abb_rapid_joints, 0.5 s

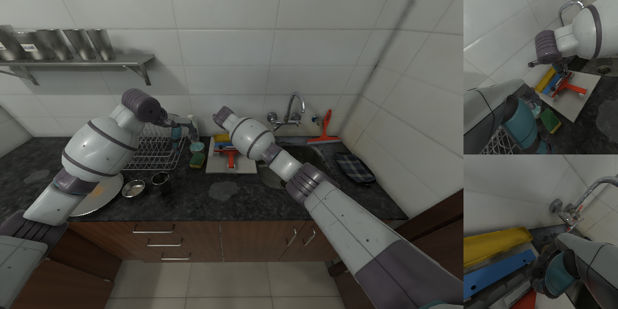R joints 78 8 -55 63 12 -104 94, 890 -53 74, 0 1 -100, 52 -85 -1, 21, tips 22 38 153, 34 80 155, 9 80 155. L joints 62 41 -31 110 52 -85 15, 729 208 216, 0 0 -100, -91 42 0, 87, tips 22 -5 153, 30 -111 155, 6 -112 154. Torso joints 508. Base. Head 0 42. Camera 181 1 645, 74 0 -67, 0 -100 0
T_ROB_R: MoveAbsJ [78.4,7.7,-55.3,63.3,12.1,-103.9,93.6], vmax, fine, tool0;
T_ROB_R: g_MoveTo 21.5;
T_ROB_R: Set_thumb [21.7,38.2,153.3];
T_ROB_R: Set_index [34.1,80.0,154.7];
T_ROB_R: Set_middle [9.2,80.1,154.7];
T_ROB_L: MoveAbsJ [62.4,41.3,-30.5,109.7,51.7,-85.3,15.4], vmax, fine, tool0;
T_ROB_L: g_MoveTo 86.8;
T_ROB_L: Set_thumb [21.5,-4.6,153.4];
T_ROB_L: Set_index [29.6,-111.5,154.9];
T_ROB_L: Set_middle [6.0,-112.0,154.4];
Set_torso [507.7];
Set_base [0.0,0.0,0.0];
Set_head [-0.1,42.1];

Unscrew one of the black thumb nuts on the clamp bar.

T_ROB_R: MoveAbsJ [78.5,7.7,-55.5,63.5,12.0,-104.1,93.5], vmax, fine, tool0;
T_ROB_R: g_MoveTo 3.2;
T_ROB_R: Set_thumb [22.7,51.2,149.2];
T_ROB_R: Set_index [32.9,73.6,152.5];
T_ROB_R: Set_middle [8.2,74.8,151.5];
T_ROB_L: MoveAbsJ [62.4,41.2,-30.5,109.8,51.7,-85.3,15.5], vmax, fine, tool0;
T_ROB_L: g_MoveTo 87.0;
T_ROB_L: Set_thumb [22.2,-3.7,153.4];
T_ROB_L: Set_index [29.5,-111.2,154.9];
T_ROB_L: Set_middle [6.0,-111.3,154.4];
Set_base [-0.1,-0.1,0.0];
